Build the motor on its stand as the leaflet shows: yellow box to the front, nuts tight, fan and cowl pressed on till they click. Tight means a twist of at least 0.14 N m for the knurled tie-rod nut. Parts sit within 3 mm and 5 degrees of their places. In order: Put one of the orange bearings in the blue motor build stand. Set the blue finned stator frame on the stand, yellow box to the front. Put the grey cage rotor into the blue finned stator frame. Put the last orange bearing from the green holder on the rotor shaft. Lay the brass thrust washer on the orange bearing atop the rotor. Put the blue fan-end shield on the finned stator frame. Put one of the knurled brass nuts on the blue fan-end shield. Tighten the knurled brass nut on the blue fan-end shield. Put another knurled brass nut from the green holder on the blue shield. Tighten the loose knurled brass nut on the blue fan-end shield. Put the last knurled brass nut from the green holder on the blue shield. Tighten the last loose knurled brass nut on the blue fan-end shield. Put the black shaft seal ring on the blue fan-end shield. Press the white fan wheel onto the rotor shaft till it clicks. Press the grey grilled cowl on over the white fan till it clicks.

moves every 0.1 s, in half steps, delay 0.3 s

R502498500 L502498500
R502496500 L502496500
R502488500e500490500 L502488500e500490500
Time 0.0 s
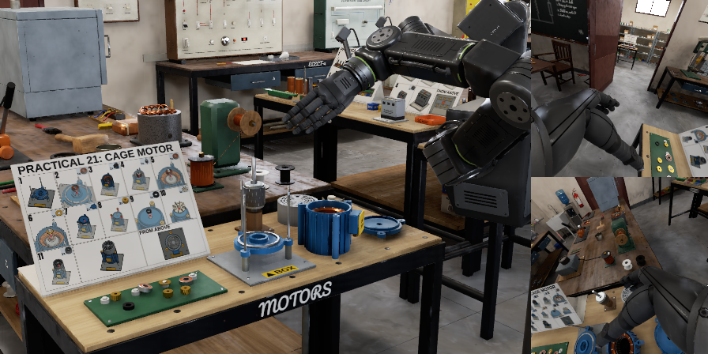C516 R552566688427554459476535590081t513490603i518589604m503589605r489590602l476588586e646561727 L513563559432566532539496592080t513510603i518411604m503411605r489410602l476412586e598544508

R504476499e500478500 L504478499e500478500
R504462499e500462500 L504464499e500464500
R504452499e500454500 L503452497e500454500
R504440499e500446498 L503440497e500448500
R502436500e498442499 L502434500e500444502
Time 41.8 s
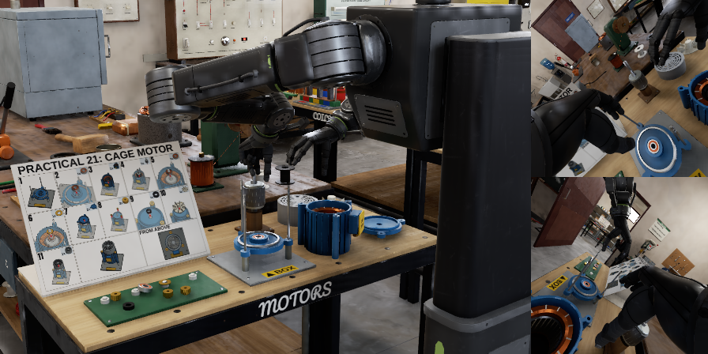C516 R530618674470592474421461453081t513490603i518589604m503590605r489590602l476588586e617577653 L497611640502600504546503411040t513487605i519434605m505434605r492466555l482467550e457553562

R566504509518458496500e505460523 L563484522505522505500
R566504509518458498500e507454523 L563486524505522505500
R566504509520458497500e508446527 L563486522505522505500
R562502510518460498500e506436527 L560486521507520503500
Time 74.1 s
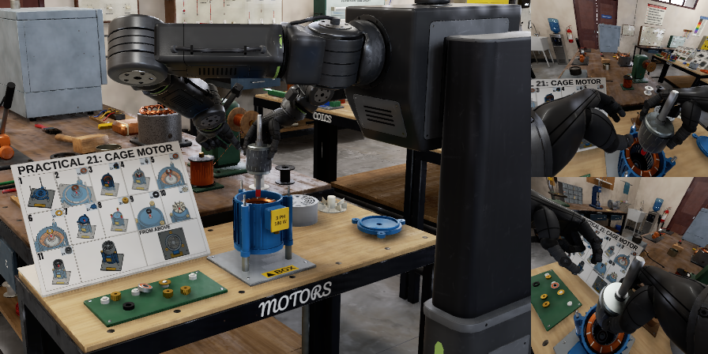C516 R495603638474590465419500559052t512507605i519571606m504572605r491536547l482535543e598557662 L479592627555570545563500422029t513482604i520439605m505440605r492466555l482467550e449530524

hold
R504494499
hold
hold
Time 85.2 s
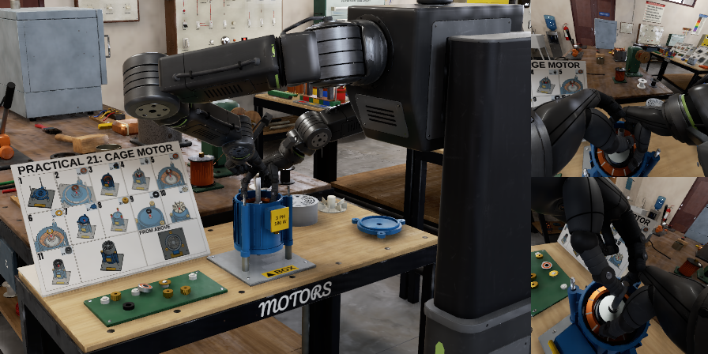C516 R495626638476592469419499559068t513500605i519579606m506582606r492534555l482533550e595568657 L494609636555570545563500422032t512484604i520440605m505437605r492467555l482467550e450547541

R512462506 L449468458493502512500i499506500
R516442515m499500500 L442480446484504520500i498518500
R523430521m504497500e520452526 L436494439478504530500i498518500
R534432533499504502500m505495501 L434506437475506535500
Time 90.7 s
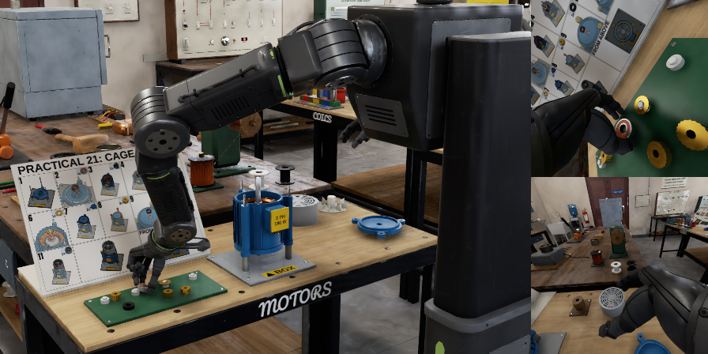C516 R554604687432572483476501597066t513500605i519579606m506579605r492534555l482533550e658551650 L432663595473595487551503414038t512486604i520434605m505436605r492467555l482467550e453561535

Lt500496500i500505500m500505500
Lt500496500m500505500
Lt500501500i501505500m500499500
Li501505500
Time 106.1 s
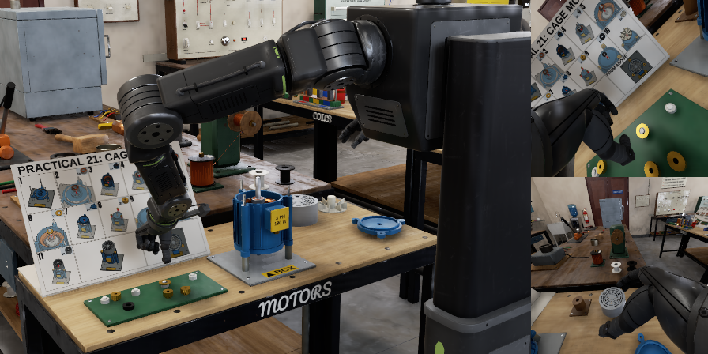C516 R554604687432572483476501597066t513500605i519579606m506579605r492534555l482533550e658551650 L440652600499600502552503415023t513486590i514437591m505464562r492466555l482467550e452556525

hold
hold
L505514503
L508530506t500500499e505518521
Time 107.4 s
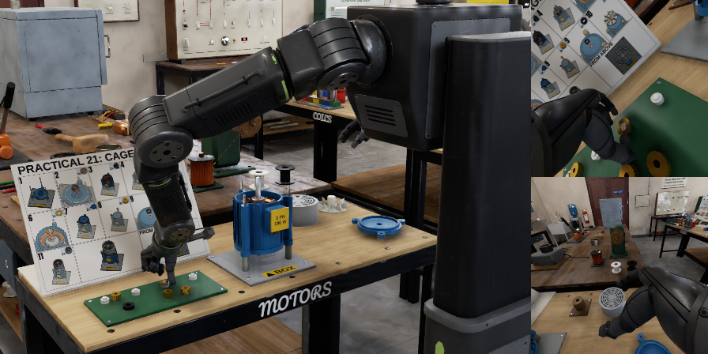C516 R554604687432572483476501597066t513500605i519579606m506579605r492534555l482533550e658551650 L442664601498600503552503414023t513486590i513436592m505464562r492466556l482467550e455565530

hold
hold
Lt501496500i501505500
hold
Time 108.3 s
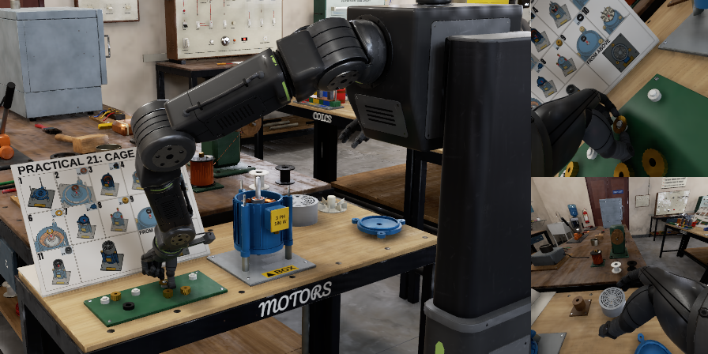C516 R554604687432572483476501597066t513500605i519579606m506579605r492534555l482533550e658551650 L442665601498600503552503414016t514481590i514442592m505464562r492466556l482467550e455566530

Lt500499500i500502499
Lt500497499i501504498m500500498r500500498l500500498
Lm500500497
Lt500496499i501506498r500500497l500500498
Lm500500497l500500498
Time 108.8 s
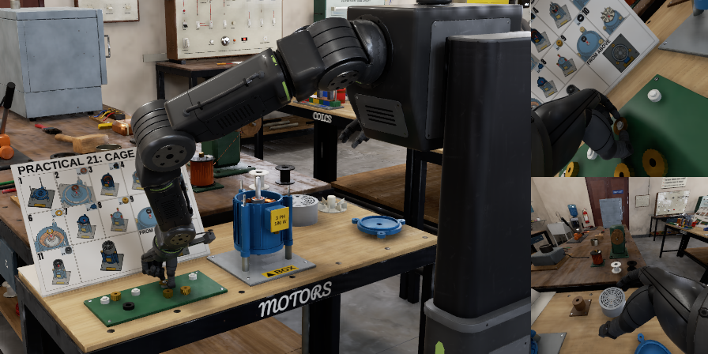C516 R554604687432572483476501597066t513500605i519579606m506579605r492534555l482533550e658551650 L442665601498600503552503414012t514479590i514445592m505464562r492466555l482467549e455566530

Lr500500498
Lm500500497r500500498l500500498
hold
Lm500500497r500499498l500499498
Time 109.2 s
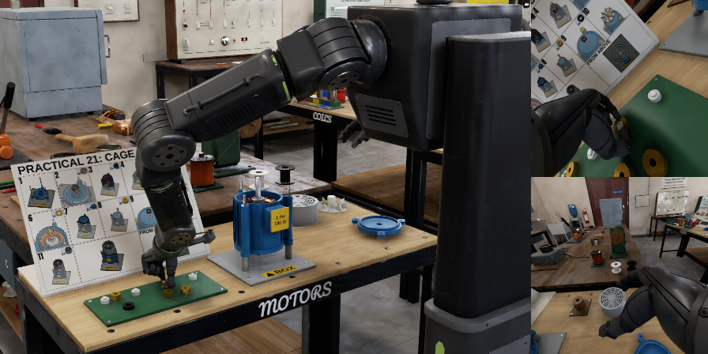C516 R554604687432572483476501597066t513500605i519579606m506579605r492534555l482533550e658551650 L443665601498600503552503414011t514478591i515445592m505463558r492467552l482467547e455566530

L500498498
L500484498
L500464500
L507438503500504500500i501505498m500499500r500499499l500500499
L514418507500512500500e478440487
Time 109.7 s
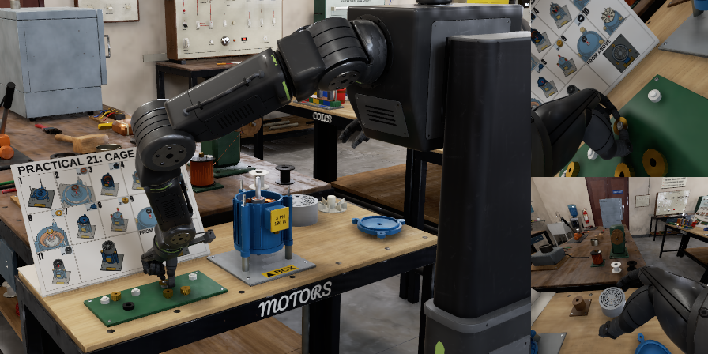C516 R554604687432572483476501597066t513500605i519579606m506579605r492534555l482533550e658551650 L442665601498600503552503414011t514478591i515445592m505463554r492466549l482466545e455565530

L526398514500522500500e476424485
L536380522500532500500
L541368527500538498500
L544364529500540498500
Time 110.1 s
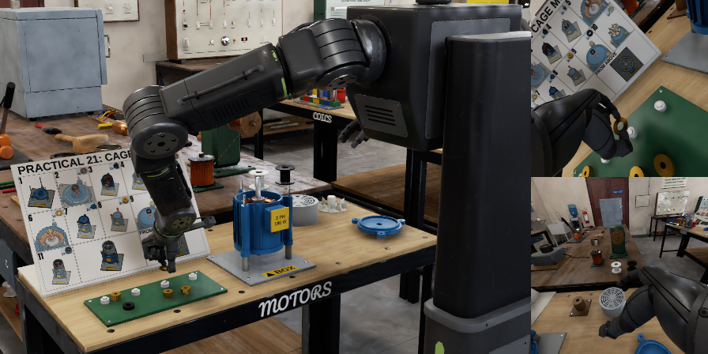C516 R554604687432572483476500597066t513500605i519579606m506579605r492534555l482533550e658551650 L444652602498600503547503412011t514478591i515445592m505463554r492465549l482466544e452557527

L546366528500540498500e490422484
L550370531500540498500e494436485
L561386541500542498500
L573406551500542500500
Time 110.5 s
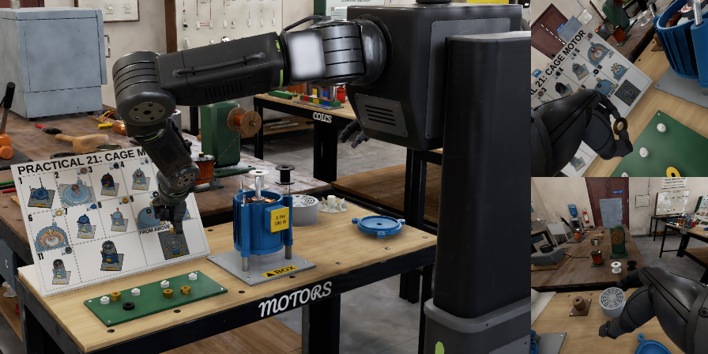C516 R554604687432572483476501597066t513500605i519579606m506579605r492534555l482533550e658551650 L451630607499600503527503404011t514478591i515446592m505463554r492465549l482466544e449542524

L591434563500542500500
L604456574500542500500
L613472580500542498500e502480606
L616478584500542498500e510480621
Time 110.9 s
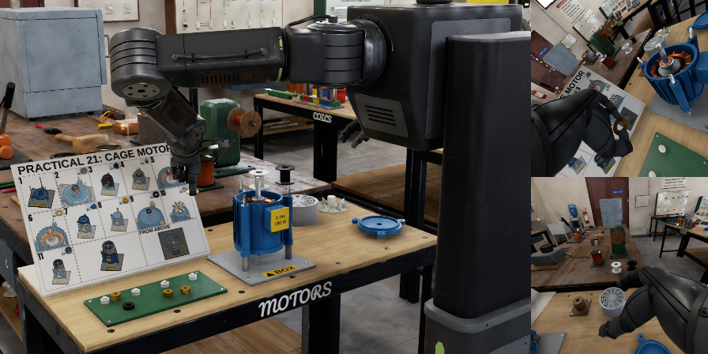C516 R554604687432572483476500597066t513500605i519579606m506579605r492534555l482533550e658551650 L462614615499600503503503400011t514478591i515446592m505463554r492465549l482466544e448535527

L618482583500542500500e516474623
L613486580500540500500
L591506563502532500500
L561528541502520500500
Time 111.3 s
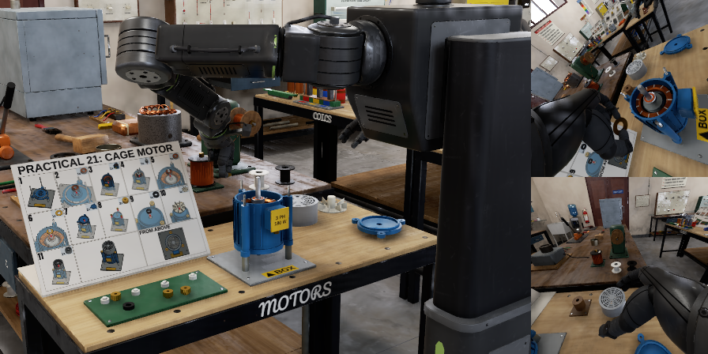C516 R554604687432572483476501597066t513500605i519579606m506579605r492534555l482533550e658552650 L481610629500600502479502402011t514478591i515446592m505463554r492465549l482466544e449531545

L531530519501510498500
L512518506
hold
hold
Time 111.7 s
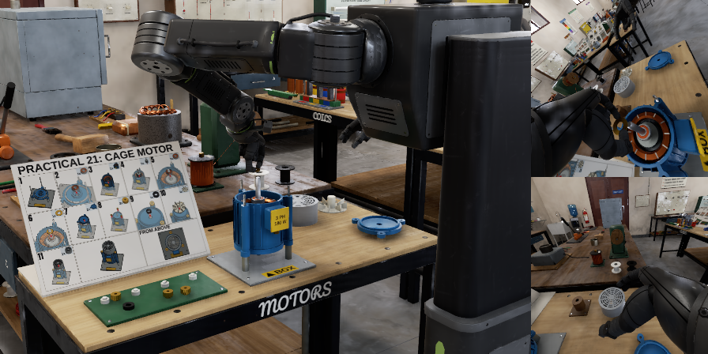C516 R554604688432572483476501597066t513500605i519579606m506579605r492534555l482533550e658551650 L494612639501600502464502407011t514478591i515446592m505463554r492465549l482466544e453532559

hold
hold
L503502497
L505506497
L505510497
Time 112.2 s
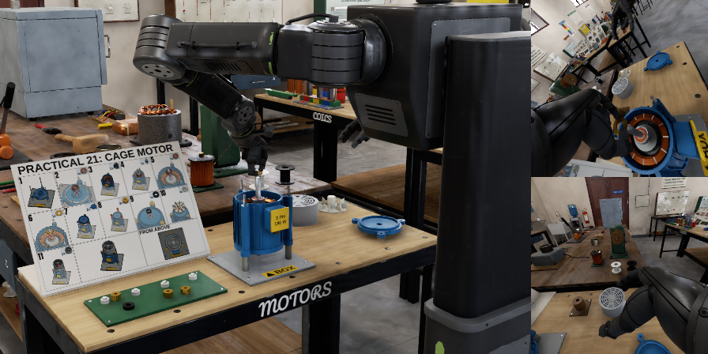C516 R554604687432572483476501597066t513500605i519579606m506579605r492534555l482533550e658551650 L494613639501600503464503407011t514478591i515446592m505463554r492465549l482466544e453532560

L503514497
L501514498
L500514498
L499514496499500496500
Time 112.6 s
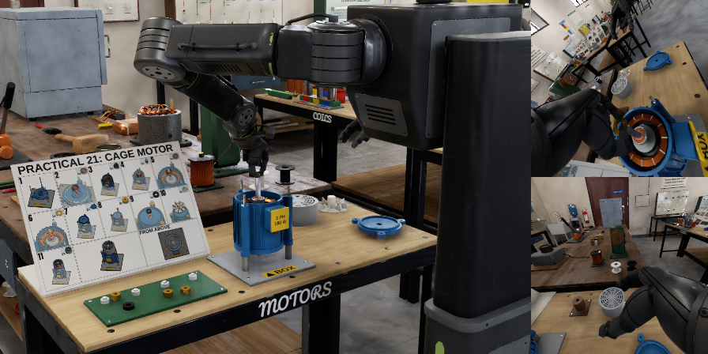C516 R554604687432572483476501597066t513500605i519579606m506579605r492534555l482533550e658551650 L495615639501600503464503407011t514478591i515446592m505463554r492465549l482466544e453534560

L499514496496502491500e505506511
L500514498492502483500t500497498i500504499e505502513
L498512500490500476500e504512509
L496512501489500472500e501532498
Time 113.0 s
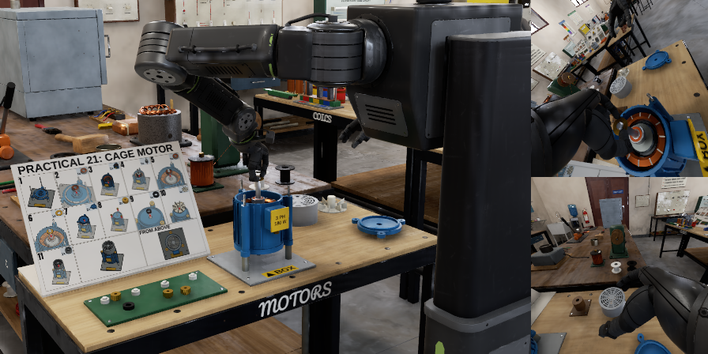C516 R554604687432572483476501597066t513500605i519579606m506579605r492534555l482533550e658551650 L495617638503600502464503407011t514478591i515446592m505463554r492465549l482466544e453535561

L496512499491500469500
L498514499
L500514498497500488500
L500514498
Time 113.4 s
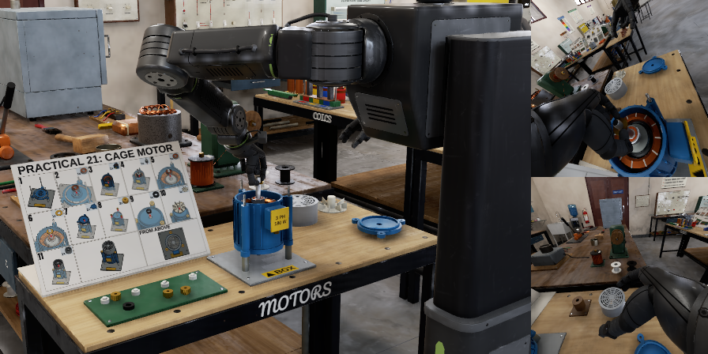C516 R554604687432572483476500597066t513500605i519579606m506579605r492534555l482533550e658551650 L495619639518598495464502407011t515478591i514446592m505463554r492465549l482466544e454539560

L501514498
L501514498
L501514498
L500512498
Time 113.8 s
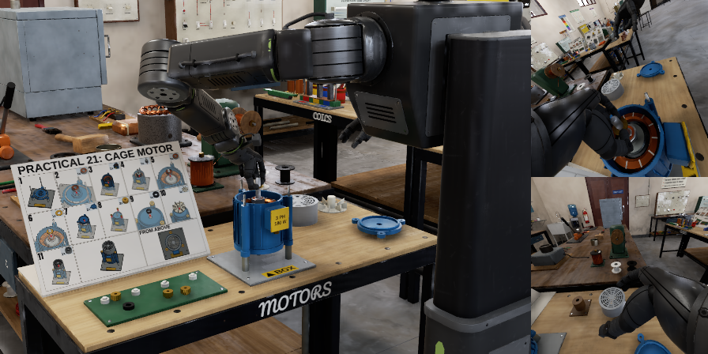C516 R554604687432572483476501597066t513500605i519579606m506579605r492534555l482533550e658551650 L495622639523597494464503407011t515478591i514445592m505463554r492465549l482466544e454543559

L500512498
L500514498
L500514498
L500514498
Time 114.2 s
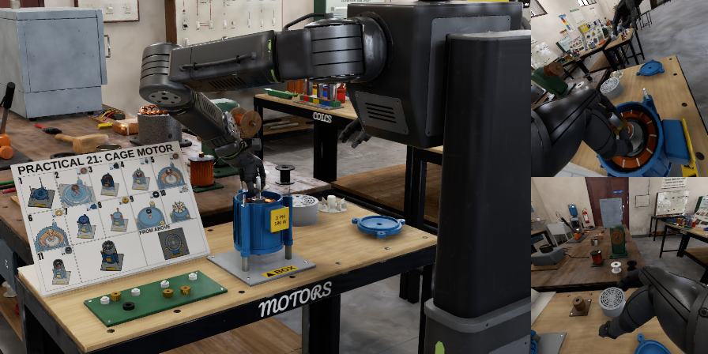C516 R554604687432572483476500597066t513500605i519579606m506579605r492534555l482533550e658551650 L495624639523597494464503407011t515478591i514445592m505463554r492465549l482466544e454545560

L500512498
L501510498
hold
hold
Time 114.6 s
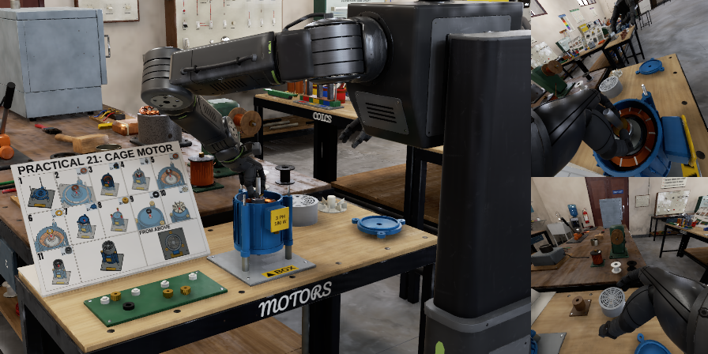C516 R554604687432572483476501597066t513500605i519579606m506579605r492534555l482533550e658551650 L495627639523597494464503407011t515478591i514445592m505463554r492465549l482466544e455547560

hold
hold
Lt500498499i501502499
Lt501500500i500501500
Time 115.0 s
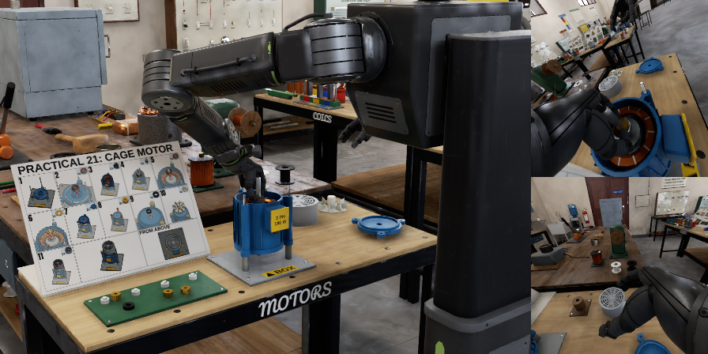C516 R554604687432572483476501597066t513500605i519579606m506579605r492534555l482533550e658551650 L495628639523597494464503407011t515478591i514445592m505463554r492465549l482466544e455547560

Lt500501500i500499500
Lt499502500i499498500
Lt499503500i499497500
Lt499504500i499497500
Lt499508501i499492500m500501503r500500502l500501502
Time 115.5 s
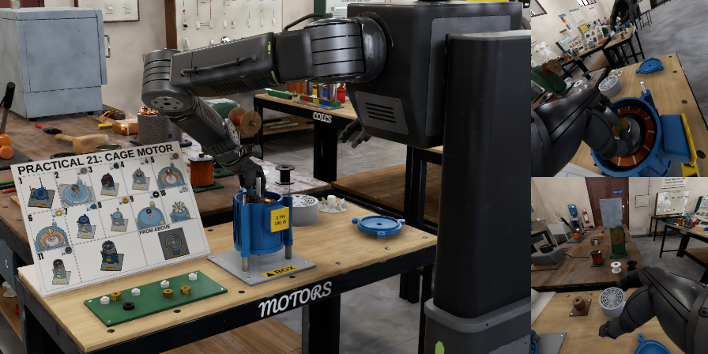C516 R554604687432572483476501597066t513500605i519579606m506579605r492534555l482533550e658551650 L495628639523597494464503407013t515479591i514444592m505463554r492465549l482466544e455547560

L500498498t498509501i499493499m500500505l500501503
Lt499505499m500500505r500503503
Lt500499499m500500504r500502503
Lm500500503r500501503l501500501
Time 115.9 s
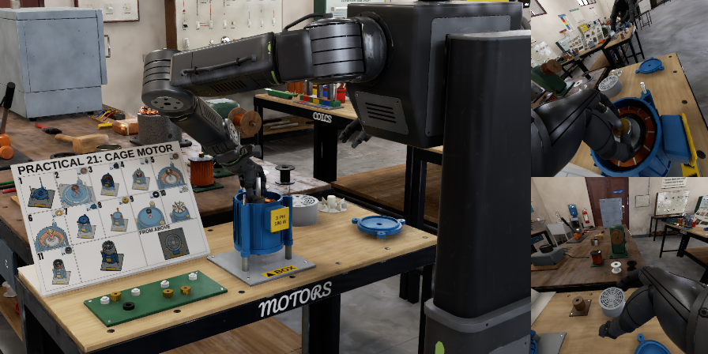C516 R554604687432572483476501597066t513500605i519579606m506579605r492534555l482533550e658551650 L495628639523597494464503407024t513487592i513437592m505463557r492465550l482467545e455547560

Lr500499503l501500503
Lt500499500m500500501r500500502l500500501
Lt500499500l500500501
Lr500500501l500500501
Ll500500502
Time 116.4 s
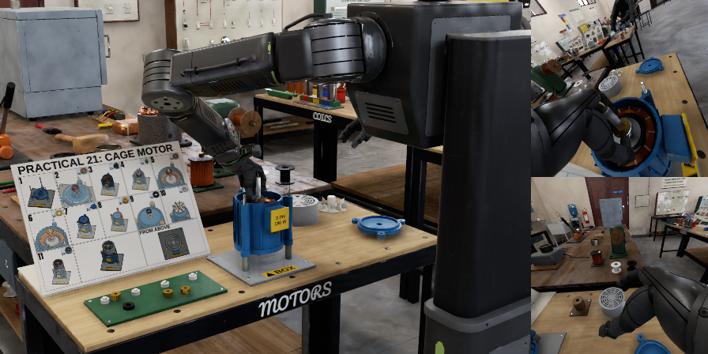C516 R554604687432572483476501597066t513500605i519579606m506579605r492534555l482533550e658551650 L495628639523597494464503407024t513486591i513435591m505463562r492467555l482467549e455547560

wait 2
R495498489501502496500 L501454498
R492496481501504494500 L501410498
R488496476502504491500 L503384497500496498500
R488496474502504489500 L503390495500488498500e488430484
R487496472502504489500 L505414497501476496500e491428490
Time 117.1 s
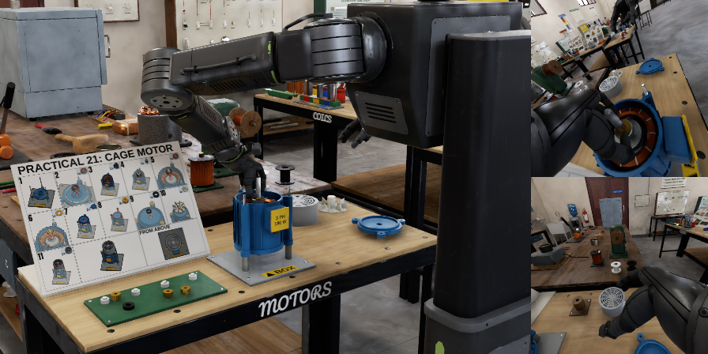C516 R553604686433573483477501597066t513500605i519579606m506579605r492534555l482533550e657551650 L495622639523597494464503407024t513486591i513435591m505463562r492466555l482467550e454544559

R487496472502504489500 L507438496501464494500e496432493
R488498474502504491500 L512464497501458494500e495470489
R488496476502504491500 L516480496501454494500e494508483
R488494474502504491500e489510507 L516494496501452494500e493542479
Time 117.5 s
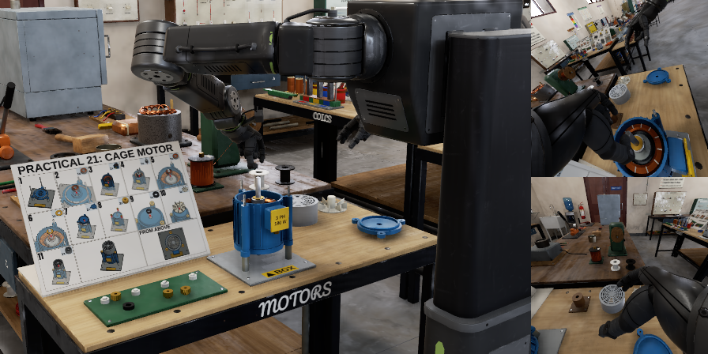C516 R551604682437577486479501598066t513500605i519579606m506579605r492534555l482533550e656552651 L495606639525597497475504403024t513486591i513435591m505463562r492466555l482467550e452531556

R487496472502502489500e481510508 L514504497503452493500
R485494473502502489500e479510509 L514508499503452493500
R486496475502504489500e478508511 L514508499503452493500
R488496474502504489500 L514504499503452493500
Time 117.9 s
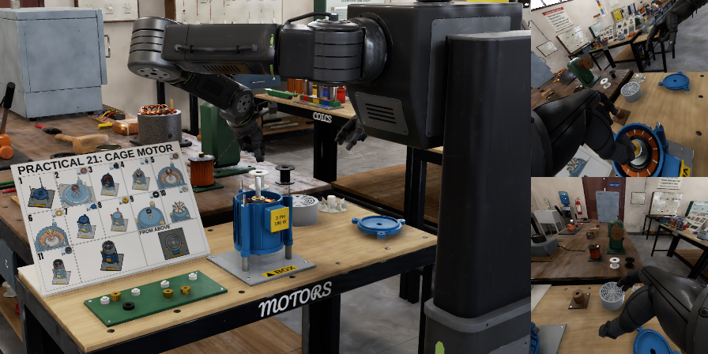C516 R549603678441580488482501598066t513500605i519579606m506579605r492534555l482533550e653554652 L498604639528596504502504400024t513486591i513435591m505463562r492466555l482467550e451535553

R488496474504504491500 L514498499503452493500
R487496472502504491500 L514496499503452493500
R488496474502504491500 L514494499503452493500
R488496474502504489500 L514494499503452493500
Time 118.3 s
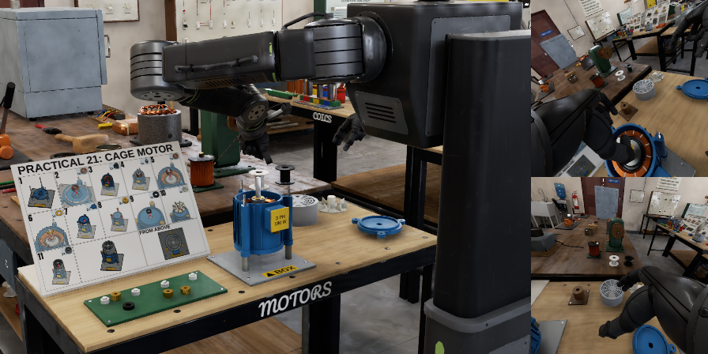C516 R547603674446584490484501599066t513500605i519579606m506579605r492534555l482533550e650555654 L500605639529595513530504405024t513486591i513435591m505463562r492466555l482467550e451544552

R488496474502504489500 L514492497503452493500e515524527
R488496474502504489500 L516492496503452495500e514512536
R488496474502504489500 L514492497501452496500e515510540
R488496474504502491500 L516494498501454496500e521514544
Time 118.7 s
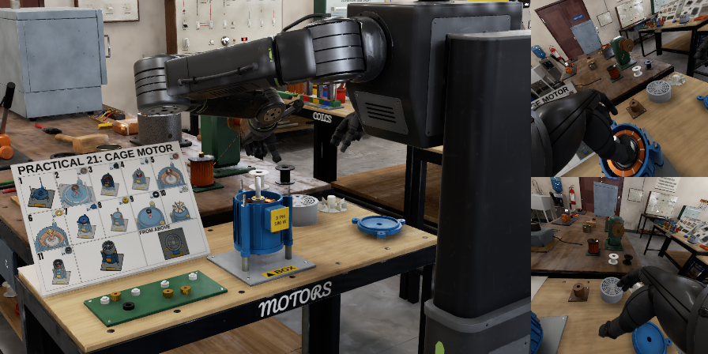C516 R545603670451587492486501599066t513500605i519579606m506579605r492534555l482533550e646557655 L502604639528593523555503417024t513486591i513435591m505463562r492466555l482467550e453549554

R488496474504502491500 L516494498501454494500e522504550
R488496474502504491500 L518494500501454494500e523456573
R488496476502504489500 L516492498501454494500e525402589
R492496481 L508494498501468498500e526404576
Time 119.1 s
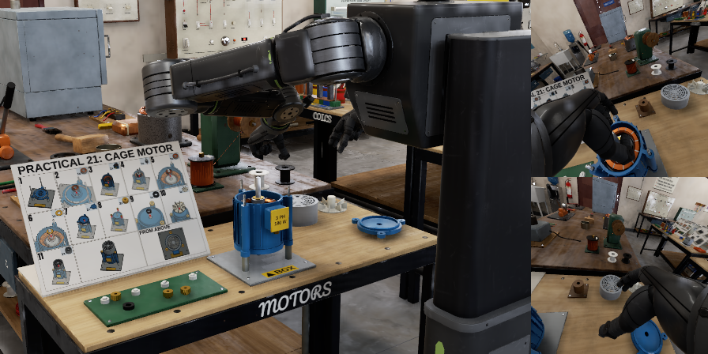C516 R543602667455589495488500599066t513500605i519579606m506579605r492534555l482533550e641559657 L504603640524592531576502435024t513486591i513435591m505463562r492466555l482467550e456551561

L501496498500482500500
hold
hold
hold
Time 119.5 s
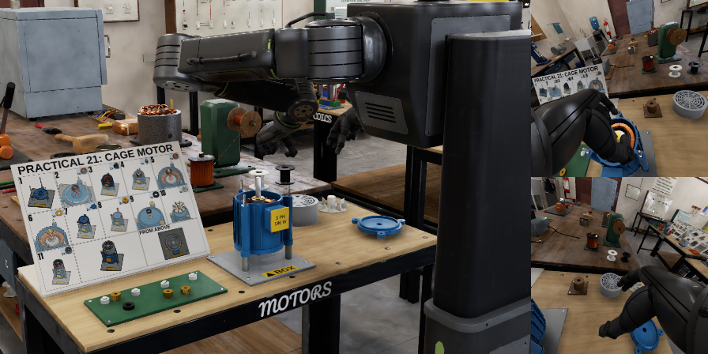C516 R542602664460591496490500599066t513500605i519579606m506579605r492534555l482533550e636560658 L506602640519591536588500452024t513486591i513435591m505463562r492466555l482467550e460538573

hold
L500498498
hold
R500500498
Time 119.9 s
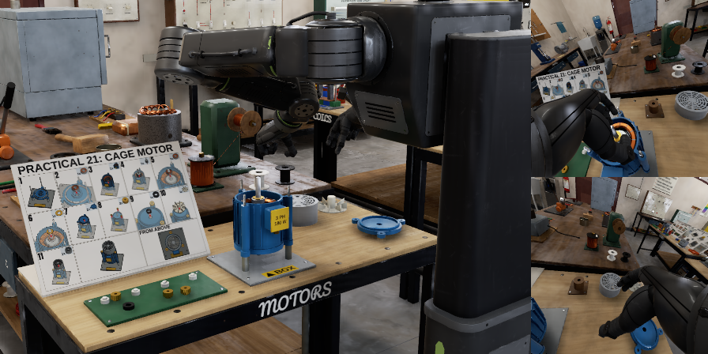C516 R542602664460591496490500599066t513500605i519579606m506579605r492534555l482533550e636560658 L506602640519591536588500453024t513486591i513435591m505463562r492466555l482467550e460537573

hold
hold
R500500498
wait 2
B500497500
B499490500
B498479500
B497467500
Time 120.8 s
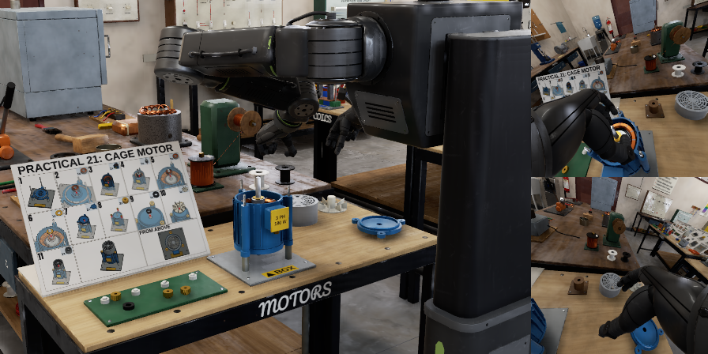C516 R541602664460591496490500599066t513500605i519579606m506579605r492534555l482533550e636561658 L506602640519591536588500453024t513486591i513435591m505463562r492466555l482467550e460537573

B496456501
B495448501
B495443501
B495439500
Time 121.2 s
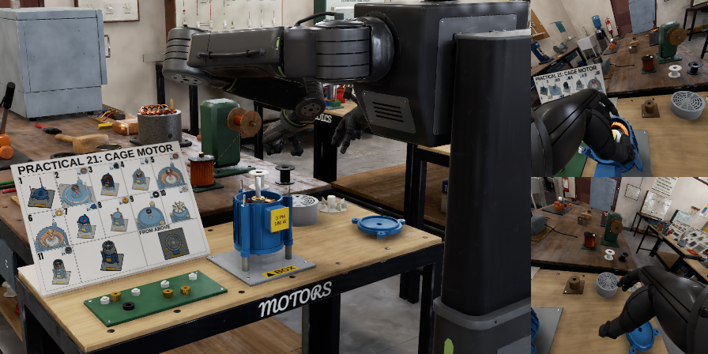C516 R549602668460592496490500599066t513500605i519579606m506579605r492534555l482533550e648560664 L514602644520591536588500453024t513486591i513435591m505463562r492466555l482467550e471537579

B495438500
B495439501
B495443501
B496448501
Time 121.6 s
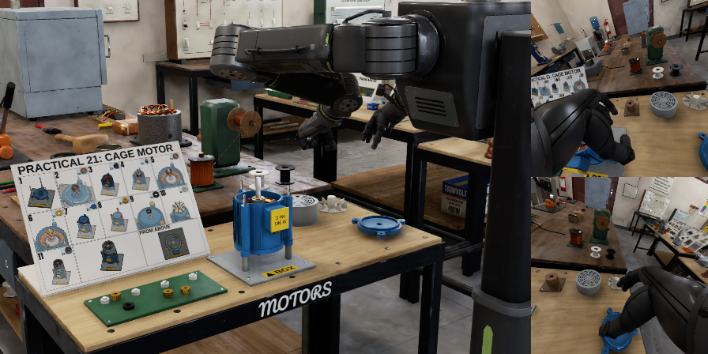C516 R572602680460591496490500599066t513500605i519579606m506579605r492534555l482533550e669561676 L536602656519591536588500453024t513486591i513435591m505463562r492466555l482467550e493537591

B496456500
B497466500
L495500495 B498478500
B499490500
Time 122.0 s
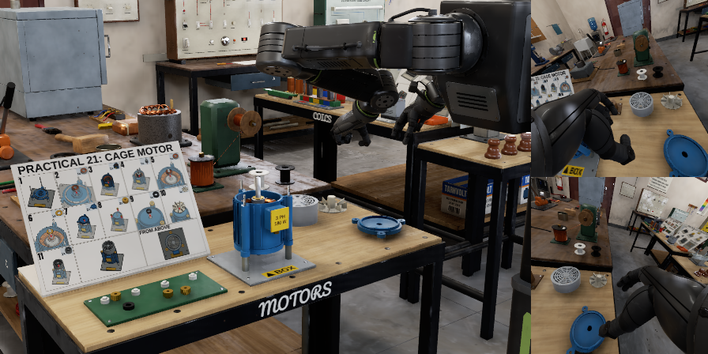C516 R592602691459591496489500599066t513500605i519579606m506579605r492534555l482533550e688561687 L557602667519592536588500453024t513486591i513435591m505463562r492466555l482467550e512537601

hold
hold
hold
hold
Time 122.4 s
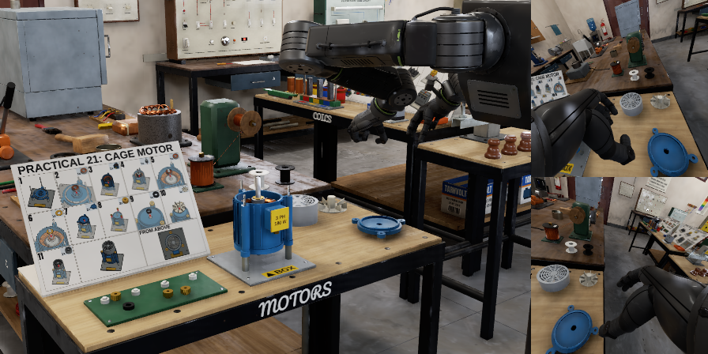C516 R599602695459591496489500599066t513500605i519579606m506579605r492534555l482533550e693561689 L564602671519592536588500453024t513486591i513435591m505463562r492466555l482467550e517537603

hold
hold
hold
hold
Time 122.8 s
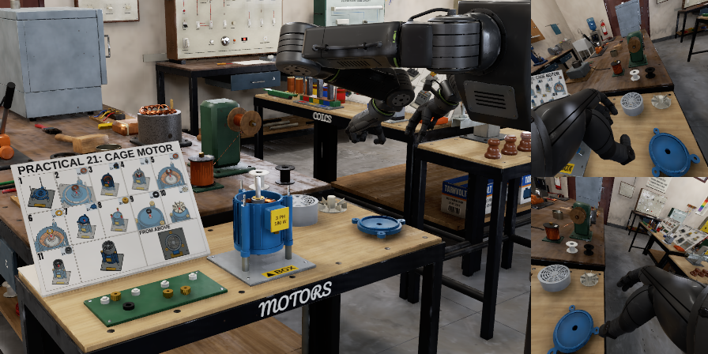C516 R598602695460591496489500599066t513500605i519579606m506579605r492534555l482533550e693561689 L563602671519591536588500453024t513486591i513435591m505463562r492466555l482467550e517537604

Li500500501
Lt501503505i500496507m500500507
Lt502510511i502487512m499494524
Lt502519512i505480510m499471538
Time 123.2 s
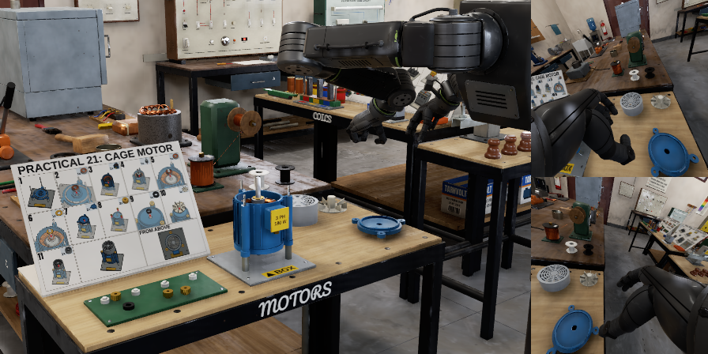C516 R598602695460591496489500599066t513500605i519579606m506579605r492534555l482533550e693561689 L563602671519591536588500453024t513486591i513435591m505463562r492466555l482467550e517537604

Lt499520507i504483505m500452533
Li505491501m501461517
Li503497500m501477503
Lt499502500m501489500
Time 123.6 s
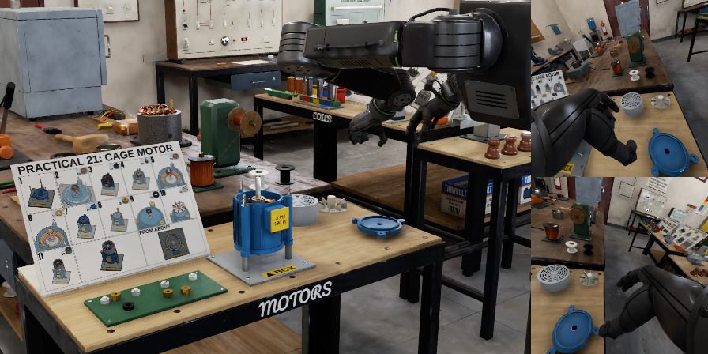C516 R599602695460591496489500599066t513500605i519579606m506579605r492534555l482533550e693561689 L563602671519591536588500453056t515500603i516417604m504447597r492466555l482467550e517537604

hold
hold
R499540502500490500500t500503500i501496500m500495500 L511540495500490500500t500494501i500505501m500506500e522498534
R496582509500480500500t500509500i501491500m500489500 L523582493500480500500t500489501i500511501m500511499e551500570
